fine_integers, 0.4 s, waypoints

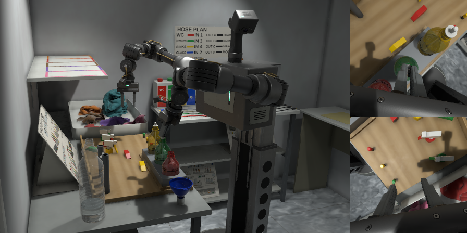R 373 -461 221, 5 9 -99, 84 -54 0, 50. L 398 -43 193, 15 -38 -91, -93 -38 0, 8. Base. Camera 1110 1188 695, -51 -81 -29, -85 53 2
37331,-46104,22144,-27088,-14776,-1409,4989,39842,-4339,19296,23747,-15930,5046,769,0,0,0

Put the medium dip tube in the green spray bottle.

37318,-46019,22162,-27089,-14776,-1411,4989,39698,-4316,18558,23916,-15906,5007,595,1,1,-7
